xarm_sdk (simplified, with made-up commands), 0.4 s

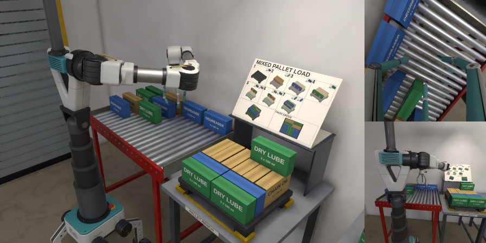R 521 -211 994, 0 -5 -100, -99 15 -1, 102, tips 0 -57 199, 50 29 199, -50 29 199. Base. Camera -629 -1253 1674, 67 58 -46, 65 -76 0
arm.set_servo_cartesian([520.7, -211.5, 993.8, -179.5, -2.8, -98.7])
arm.set_gripper_position(497)
arm.move_thumb(0.0, -57.4, 199.4)
arm.move_index(49.7, 29.0, 199.4)
arm.move_middle(-49.7, 28.8, 199.4)
base.move(0.0, 0.0, 0.0)

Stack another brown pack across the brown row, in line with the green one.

arm.set_servo_cartesian([595.0, -122.3, 978.4, -179.2, -1.6, -98.7])
arm.set_gripper_position(493)
arm.move_thumb(0.0, -57.1, 199.3)
arm.move_index(49.4, 28.9, 199.4)
arm.move_middle(-49.6, 28.2, 199.4)
